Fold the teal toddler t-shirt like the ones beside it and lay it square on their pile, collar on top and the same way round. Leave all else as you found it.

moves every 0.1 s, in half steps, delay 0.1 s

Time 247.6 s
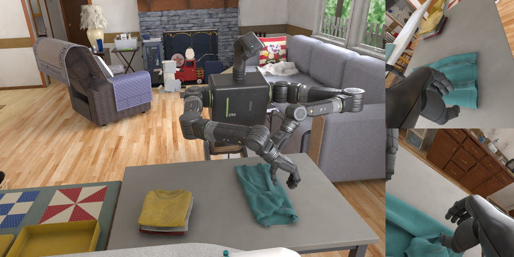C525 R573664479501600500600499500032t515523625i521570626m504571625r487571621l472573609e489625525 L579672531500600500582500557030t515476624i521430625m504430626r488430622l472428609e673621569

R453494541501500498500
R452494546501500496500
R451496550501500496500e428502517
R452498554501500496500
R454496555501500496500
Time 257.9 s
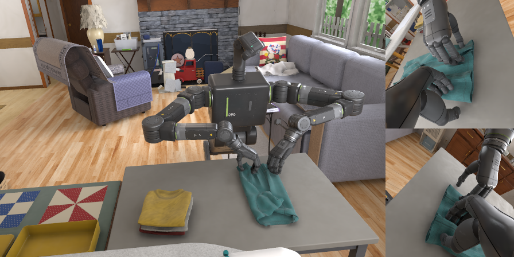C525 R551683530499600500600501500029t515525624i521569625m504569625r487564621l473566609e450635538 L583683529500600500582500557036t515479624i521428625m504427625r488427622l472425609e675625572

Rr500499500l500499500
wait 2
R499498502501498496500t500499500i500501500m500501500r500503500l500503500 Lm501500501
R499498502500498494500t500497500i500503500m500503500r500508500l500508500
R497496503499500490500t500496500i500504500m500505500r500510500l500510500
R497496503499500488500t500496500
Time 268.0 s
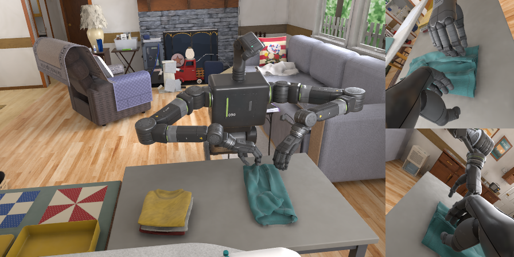C525 R556675533532595499595468500024t515528624i521567625m504566626r488567622l472569609e442640546 L589678529500600500582500557036t515479624i521427625m504428625r488427622l472425609e679624578

R499492502
hold
hold
hold
R499498502500502500500t500494500i500506500m500506499r500506500l500506500 Lt500502500i500498500m500497500r500497500l500497500
R497498503501506502500t500491500i500508500m500508499r500509500l500509500 L499498502500498500500
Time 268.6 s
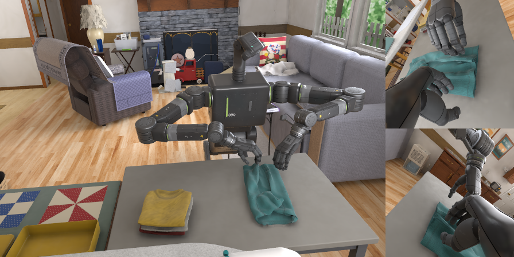C525 R556675533531595499595469499027t515526624i521568625m504568625r487568622l472570609e442639546 L589678529500600500582500557037t515479624i521427625m504427625r488427622l472424609e679624578

R493498504501510504500m500507500r500507500 L497498503501496502500l500498500
R491498504501514504500 L495498503499496502500
R489498505502520506500 L495498505498494501500
R487498505502524508500 L493498506498494501500
R487498505502526508500 L491498506499494502500
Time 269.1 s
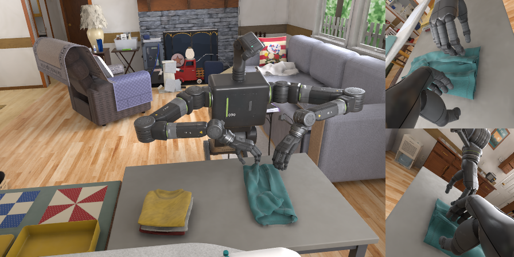C525 R554675534526597496595474484041t515519624i521575625m504575625r487575622l472578609e440638547 L588678530499600499579501561040t515481624i521426625m504425625r487424622l472423609e679624578

R489498505502526506500 L491498506499492502500
R491498504502526506500 L493498506498490501500
R493498504502528508500 L494500508498492501500
R495498505502528508500 L492500508499492502500
R497498505502528506500 L491498506499492502500
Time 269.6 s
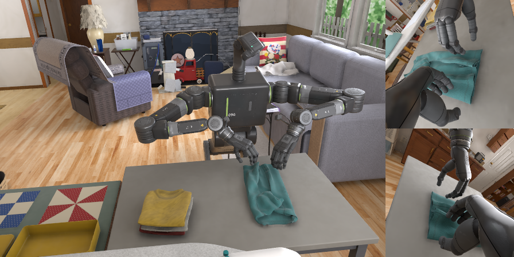C525 R551675534518598493589481460041t515519624i521575625m504575625r487575622l472578609e442639546 L586678531498600498574503567040t515481624i521426625m504425625r487424622l472423609e679625578

R499498504502528506500e521500484 L491498506498492501500
R501498502502528506500 L493498506498490501500
R501500502502526506500 L494498508497490503500
R501504504503528505500 L492500508497492503500
R503504505503528503500 L491498506499492502500
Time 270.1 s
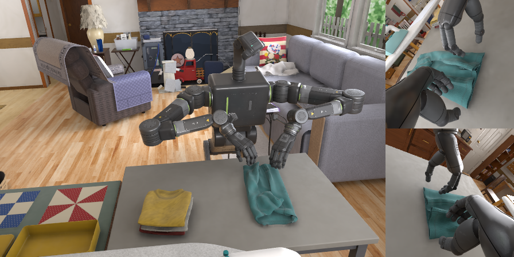C525 R551675535511599491576486437041t515519624i521575625m504575625r487575622l472578609e449641541 L584678533496600495568506573040t515481624i521426625m504425625r487424622l472423609e678626577

R505506505503528503500 L491498506498490501500
R505508505503526503500 L492498508498490501500
R507508504503524503500 L492498508499492502500
R507506504503522503500 L491498506499494502500
R505506505503518503500 L493500506498494501500
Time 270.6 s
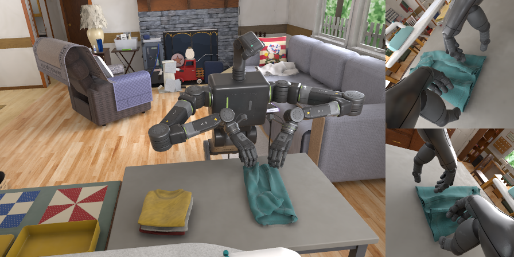C525 R553678535506599492560490420041t515519624i521575625m504575625r487575622l472578609e459645536 L582678534495600494562508578040t515481624i521426625m504425625r487424622l472423609e677627575

R503504503502512501500
R501502502500508500500 L497498503500498500500
R501500502500504500500e507496494 L497498503500498500500
hold
hold
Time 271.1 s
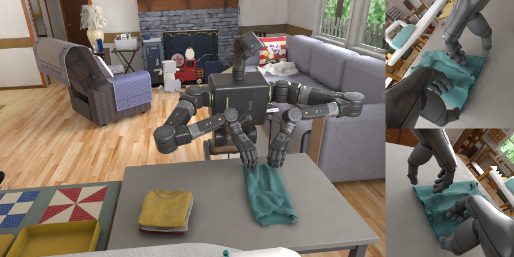C525 R553679536505600493554491416041t515519624i521575625m504575625r487575622l472578609e463645534 L582679535495600493560509579040t515481624i521426625m504425625r487424622l472423609e676628574

hold
R499502504 L499502504e500494500
R500508506 L498508507
R500514506 L498512507
R499516504 L499514504
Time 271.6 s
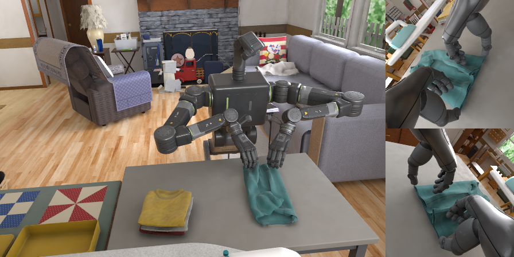C525 R553680536505600493554491416041t515519624i521575625m504575625r487575622l472578609e463646534 L581680535495600493560509579040t515481624i521426625m504425625r487424622l472423609e676628574

R499514502 L499512502
R498510501498500501500 L499512502
hold
hold
hold
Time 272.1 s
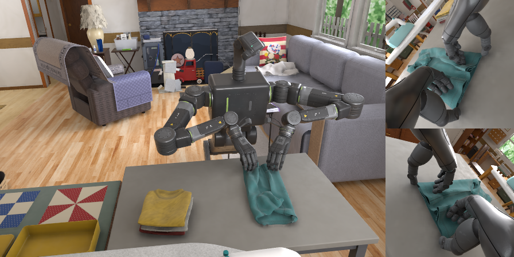C525 R553683537505600492554491416041t515519624i521575625m504575625r487575622l472578609e463648535 L582683536495600493560509579040t515481624i521425625m504425625r487424622l472423609e676630574

R499500502
R499502502 L498502501
R498504501 L498504501
R498506501 L499506502
hold
R498504501
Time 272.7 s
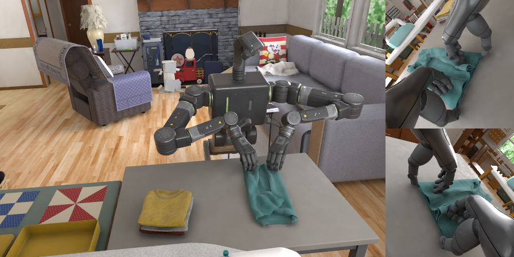C525 R553683537505600492554491416040t515519624i521575625m504575625r487575622l472578609e463648535 L581683536495600493560509579040t514480624i521426625m504425625r487424622l472423609e676630574

hold
Lt501501501
Rt500499501
Li499500500
L500506500
Rt500505500i500496500m500495500r500495500l500495500 L500506500498500501500t501495500i500505500m500505500r500505500l500505500
R498504501498500499500 L501504502497500503500
R498504501495500497500t500505500i500496500m500495500r500495500l500495500 L501504502497500503500i500505500m500505500r500505500l500505500
R500504500495500497500t500505500i500496500m500495500r500495500l500495500 L500504500495500503500t500494500i500505500m500505500r500505500l500505500
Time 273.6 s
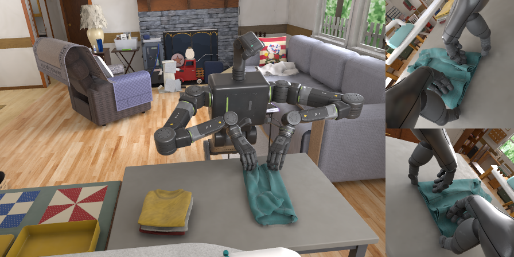C525 R553683537505600492554490417035t515521625i521571625m504570625r487571622l472573609e462649535 L582683536494600492560510579034t515479625i521430625m504429625r488429622l472427609e677630575

R499504498495500497500t500505500m500495500r500495500l500495500 L500504500495500503500i500505500m500505500r500505500l500505500
R499504498495500497500t501506500i500496501m500495500r500495500l500495500 L500506500495500503500t500494500i500506500m500505500r500505500l501505500
R498504501495500497500t501506500i500496501m500495500r500495500l501495500 L499506496t501493500i500506500m500505500r500505500l501506500
R498504501495500497500t501506500i500495500m500495500r500495500l501494500 L499506496497498503500i500506500m500505500r500505500l500505500
R498504499495500497500t500507500i500493500m500495500r500495500l500495500 Lt500493500i500506500m500505500r500505500l500505500
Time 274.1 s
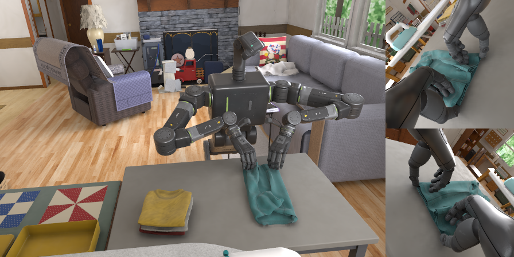C525 R553683537507599488554486417023t515526625i521565626m504563625r487563622l472565609e462650536 L581683536492599489560514579021t515474625i521438626m504437625r488437622l473435609e678631577

Rt500506500i500493500m500495500r500495500l500495500 L499504498499500502500t500493500i500506500m500506500r500506500l500505500
Rt500507500i500494500m500495500r500495500l500495500 Lt500493500i500506500m500506500r500506500l500505500
Rt500506500i500493500m500495500r500494500l500495500 Lt500493499i500507499m500506499r500506500l500505500
Rt500507500i500493500m500495500r500494500l500495500 L500504500t500493499i500507499m500506499r500506500l500505500
R500502500t500507499i500493499m500494499r500494500l500495500 Lt500493500i500507499m500505500r500506500l500505500
